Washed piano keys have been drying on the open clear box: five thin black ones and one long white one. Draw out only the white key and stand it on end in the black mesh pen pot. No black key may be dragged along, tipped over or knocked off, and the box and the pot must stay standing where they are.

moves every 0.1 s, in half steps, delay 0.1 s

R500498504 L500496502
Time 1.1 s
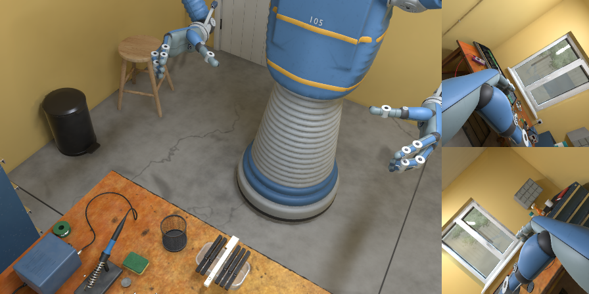C547 R483702536530504405406485470154t526483696i537667699m507668700r478668694e454619642 L636710466401503485485489598153t526517696i537333699m507332700r478331694e724610501

Ri499500500m500497500
Ri496500500m500469498r500484502
R500496502i493500499m501431477r500434490
Ri492500499m503416440r502407454
Ri494501499m503441434r504423417
Rm503476455r504467428
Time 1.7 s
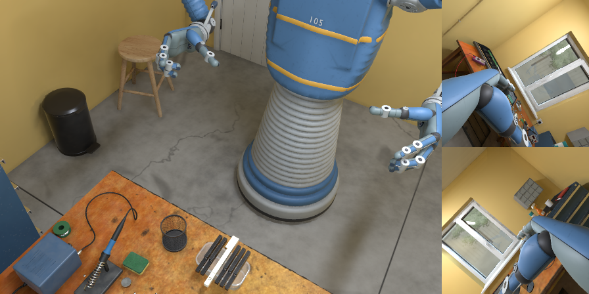C547 R483702536530505405406485470122t526483696i530667698m508594671r478598679e454619642 L636710466401503485485489598153t526517696i537333699m507332700r478331694e724610501

Ri499500500m501494483
Rm500498490
Rt500501500i500499500m500500493r500500498
R504500494500500502500t500509502i499491503
R509504482500498508500t500514502i500486502
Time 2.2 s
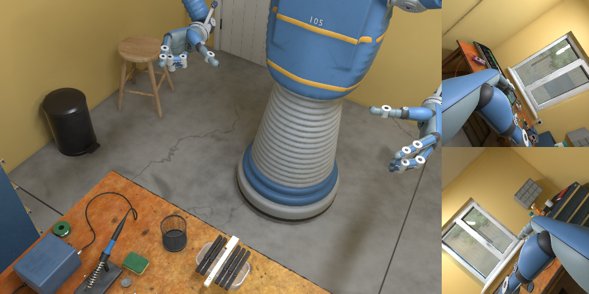C547 R483702536530505405406485470110t527482696i527667698m510570621r482565607e454619642 L636710466401503485485489598153t526517696i537333699m507332700r478331694e724610501

R522512455501494516500t500513501i500482501
R534520426505490526500t500508500i500488500
R545526400506488534500i500489500
R552530386508486540500i500487500
R554532384508486544500t500504498i500488500 L502496504
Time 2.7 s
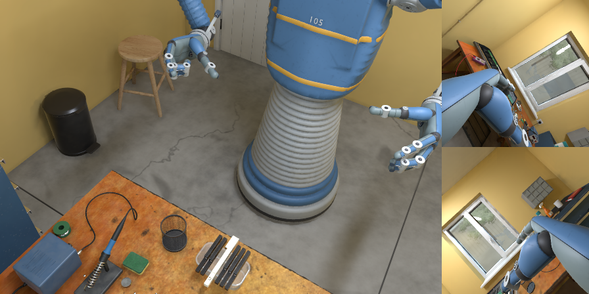C547 R488706524533510406410473465082t527500700i527645700m511570620r482565607e457621629 L636710466401503485485489598153t526517696i537333699m507332700r478331694e724610501

R554530384508486544500t500511500i500488500
R551530388510488545500t500512500i500488500
R551530390510488545500t500512500i500488500
R549532392510488547500t500511500i500488500
R547530396510488547500t500511500i500488500e583496406
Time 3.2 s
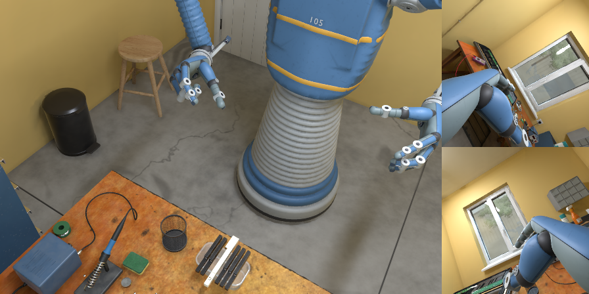C547 R499714499538527412428448453060t527511698i527624700m511570620r482565607e470622606 L637710466401503485485489598153t526517696i537333699m507332700r478331694e724610501

R545530398510488547500t500511500i501488500
R543530404510488547500t500511500i501488500
R543530406508488546500t500511500i501494500
R540530410508488546500t500512500i500495500
R538530414508488546500t500513500i500496500
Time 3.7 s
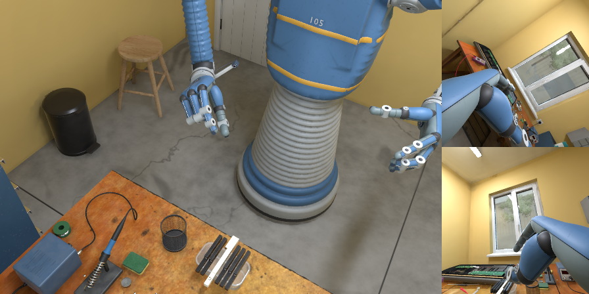C547 R509723476535545418456431443033t527529698i528607700m511570620r482565607e486621588 L637710466401503485485489598153t526517696i537333699m507332700r478331694e724610501

R536528416508488546500t500513500
R534528420508490546500t500503499i500496499m500500499r500500499
R534528424508490546500t501510498i502487497m500500496r500500496
R532528427508490546500t500501500i500499500m500500499r499500500
R529528429508488546500t500510498i501493498m500500498r500500498
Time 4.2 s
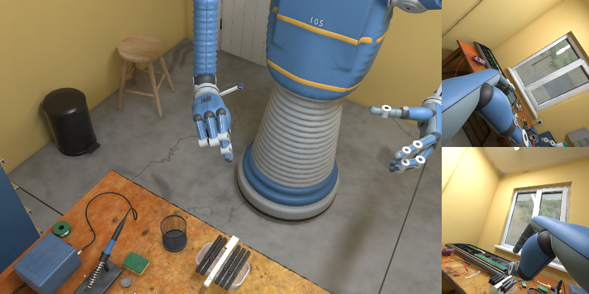C547 R517731457526560424487425436015t527544697i529599699m511570618r482565605e503623576 L637710466401503485485489598153t526517696i537333699m507332700r478331694e724610501

R527528433508488546500t499499501i499507502m500500502r500500502
R525530437508488548500t500503500i500499500m500500501r501500500
R525530441508488548500t501508498i501493498m500500496r500501496e560528467
R525528443506488548500t500499501i499504501m500500501r500500501e533532478
R523528447506488546500e511534486
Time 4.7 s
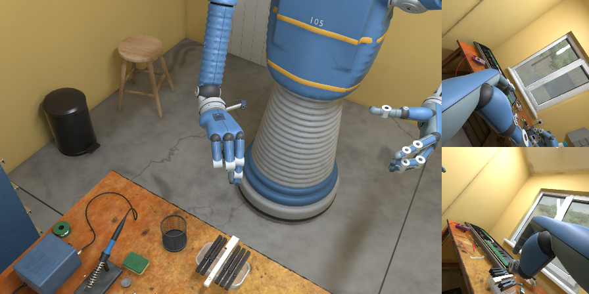C547 R523740442512571431521430431006t527551697i530595698m511570617r482565604e518626567 L637710466401503485485489598153t526517696i537333699m507332700r478331694e724610501

R518528451506488546500e511536486
R514530455506488544500e511540486
R514528459506486544500e519542483
R512528461506486544500e511544486
R512530465506486546500e505548488
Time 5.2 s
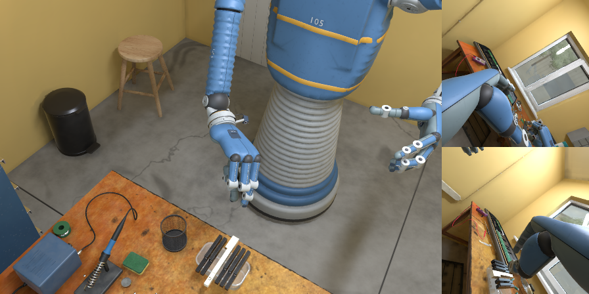C547 R527748430494576436549446432013t527548698i528602700m511570620r482565606e521631565 L637710466401503485485489598153t526517696i537333699m507332700r478331694e724610501

R510530468506486546500e505550488
R507530472504486546500e507552488
R505530476504486544500e504554490
R505530478504484544500e508556490
R501532484506486544500e523554485
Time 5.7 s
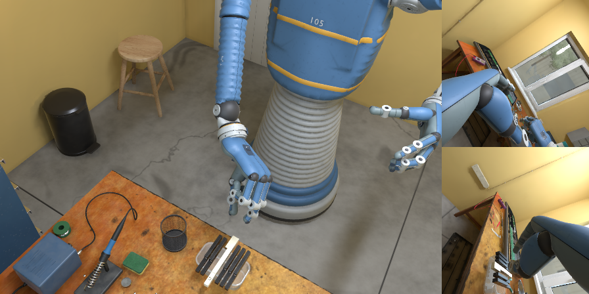C547 R528755422474574438572472436013t527548698i528602700m511570620r482565606e523638562 L637710466401503485485489598153t526517696i537333699m507332700r478331694e724610501

R499530488506486542500e527552485
R498524494504488536500e521546489
R498516498503490526500e508542494
R496506502501494516500e498536496
R498500506 L498496504
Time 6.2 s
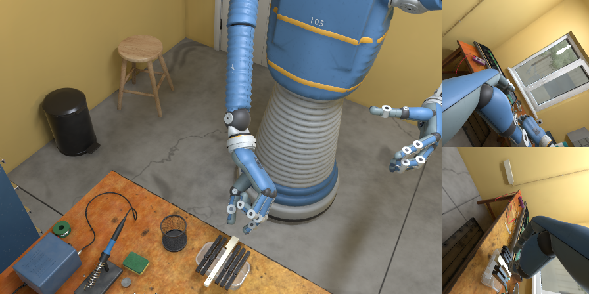C547 R528762418460568439582498443013t527548698i528602700m511570620r482565606e528645560 L637710466401503485485489598153t526517696i537333699m507332700r478331694e724610501

hold
hold
hold
hold
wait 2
R504510510
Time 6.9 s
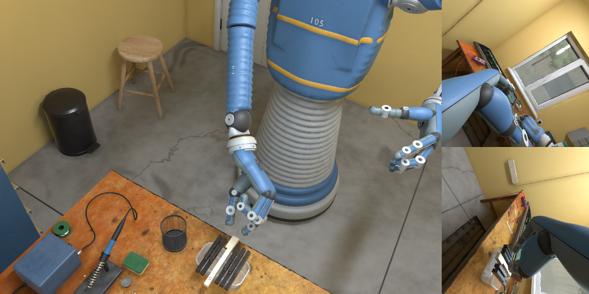C547 R527763417458567438583500444013t527548698i528602700m511570620r482565606e527646560 L637710466401503485485489598153t526517696i537333699m507332700r478331694e724610501

R504526510
R504550508498498500500
R500564502
R498566500
R496556500
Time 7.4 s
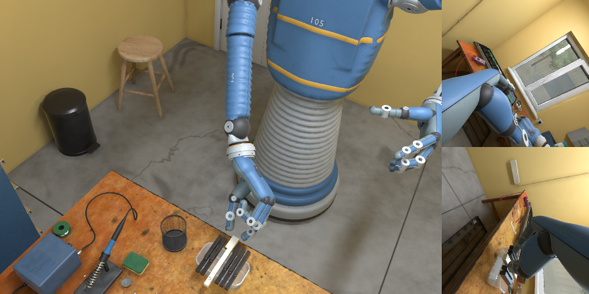C547 R527772417459567438583500445013t527548698i528602700m511570620r482565606e527653560 L637710466401503485485489598153t526517696i537333699m507332700r478331694e724610501

R498536502
R500520504
hold
hold
R501496512500500500500
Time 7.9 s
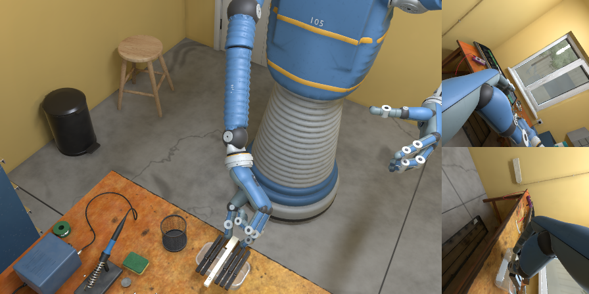C547 R527779415459567438584500445013t527548698i528602700m511570620r482565606e528665560 L637710466401503485485489598153t526517696i537333699m507332700r478331694e724610501

hold
hold
hold
Rt500505500i501494500
Rt500506500
Rt500506500i501493500
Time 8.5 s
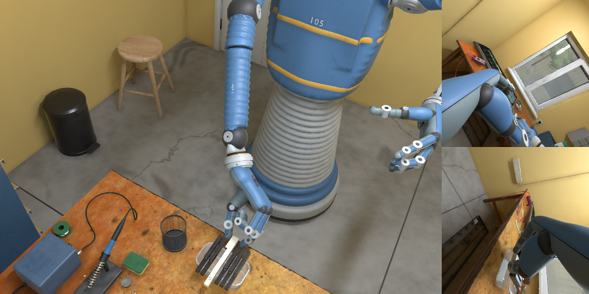C547 R526779415459567438584500445011t527548698i528601701m511570620r482565606e528665560 L637710466401503485485489598153t526517696i537333699m507332700r478331694e724610501

Rt500501500i501493500
Rt501510497i502489497m500500498r500500498
Rt502521493i503480492m500499495r500500495
R503494512t503530489i504473488m500499495
R503486514t503528490i504473489m500500495r500500495
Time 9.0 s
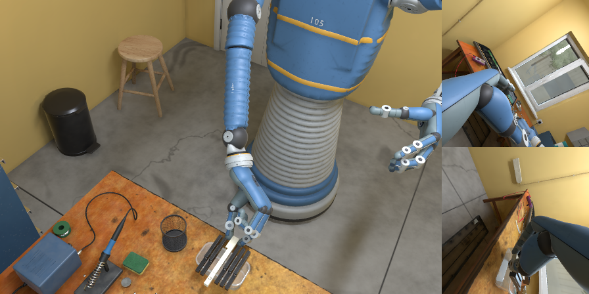C547 R526779415459567438584500445004t527553698i530595700m511570617r482565604e528665560 L637710466401503485485489598153t526517696i537333699m507332700r478331694e724610501

R505476516t504528491i505472490m500500495r500500495
R505454518m500500495
R507436520m500500495r500501496
R507422520m500500495r500501496e494436500
R509422522m500500495r500501496e492436504
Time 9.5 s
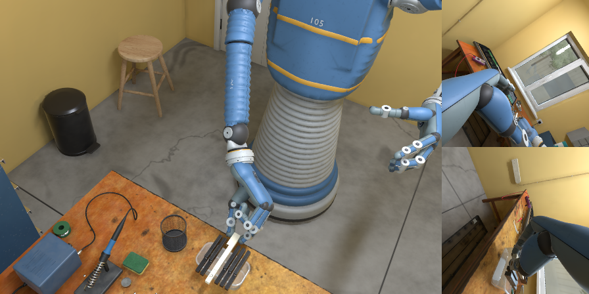C547 R527774416459566437583500445002t526554697i530595700m511570609r482565597e527658560 L636710466401503485485489598153t526517696i537333699m507332700r478331694e724610501

R509436520m500500495r500501496e492454504
R507454516e498474502
R507476512m500502497r499502498
hold
hold
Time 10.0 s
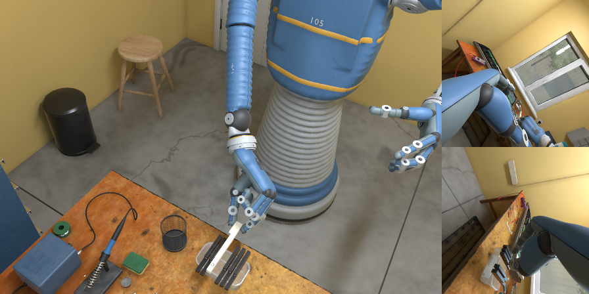C547 R528762417459566438584500445003t526554697i530595700m511571602r482567591e527645560 L637710466401503485485489598153t526517696i537333699m507332700r478331694e724610501

hold
hold
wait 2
R503494512
R503492514
R503492516
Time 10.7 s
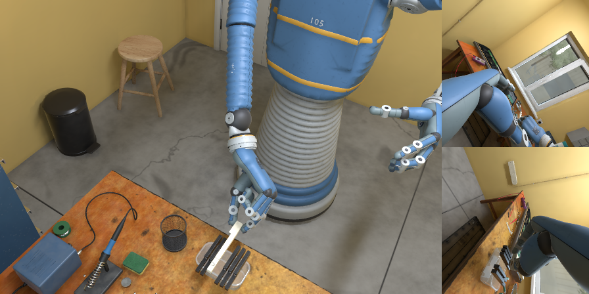C547 R528761418459567438583500445003t526554697i530595700m511572601r481568591e527645560 L637710466401503485485489598153t526517696i537333699m507332700r478331694e724610501

hold
hold
R504496508
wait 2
R508490506500502496500
R512482503498506490500
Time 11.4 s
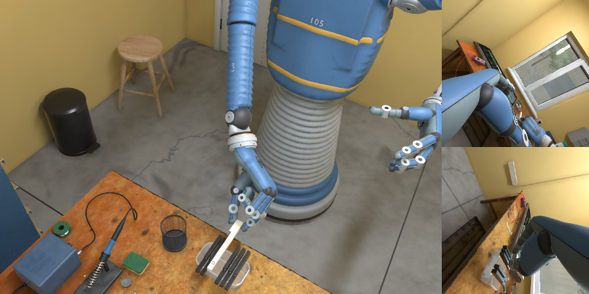C547 R528761418459567438584500445003t526554697i530595700m511572601r481568590e527643560 L637710466401503485485489598153t526517696i537333699m507332700r478331694e724610501

R516470497499514480500
R520460495497520472500
R518452495498524466500t505527491r500501499
R516446495498526464500
R510446496498526462500
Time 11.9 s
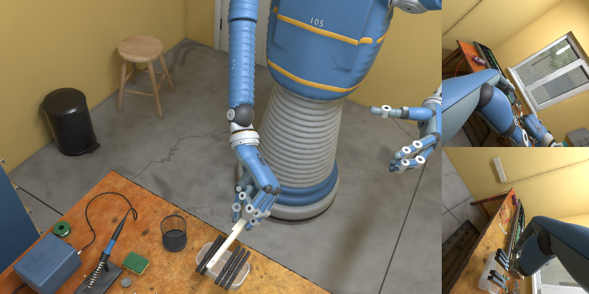C547 R531756417463572441576487436003t526554697i530595700m511572601r481569590e528641561 L637710466401503485485489598153t526517696i537333699m507332700r478331694e724610501

R506446498498526462500
R498450504498526462500
R492450504498526464500
R486448505498526462500
R482452509500526462500
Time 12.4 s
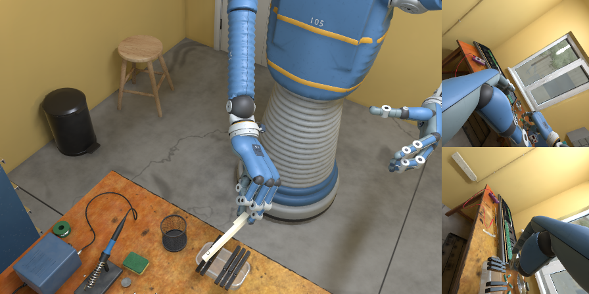C547 R531745416474581447555467423003t527554698i530595700m511572601r481569590e526634562 L637710466401503485485489598153t526517696i537333699m507332700r478331694e724610501

R473452511498526462500
R471454513500526462500
R465456514498528462500
R461456514500528462500
R457460518500526462500
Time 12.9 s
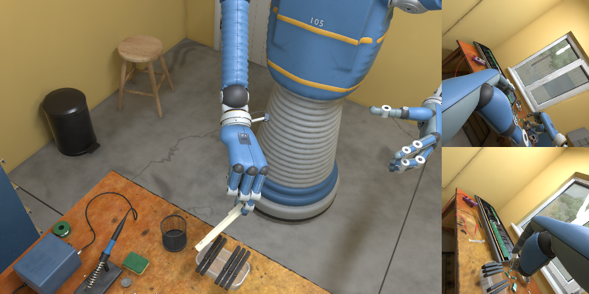C547 R527736417488586450526454415003t527554698i530595700m511572601r481569590e521627566 L637710466401503485485489598153t526517696i537333699m507332700r478331694e724610501

R451462520500526464500
R447462521498526464500
R445466521498528462500
R441470521500528462500
R439470521500526462500
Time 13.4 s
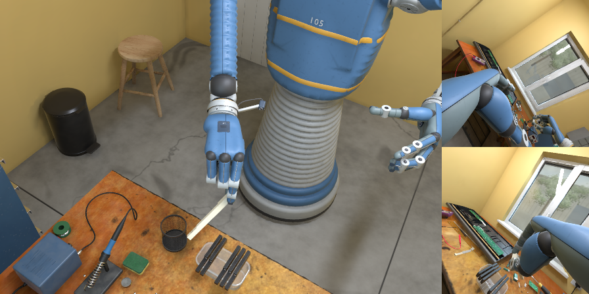C547 R517729421502586450494450414003t527554698i530595700m511572601r481569590e512622571 L637710466401503485485489598153t526517696i537333699m507332700r478331694e724610501

R437474523500526462500
R435478525500526462500
R433480523498526462500
R433484523500528462500t506527491
R431488525500528462500
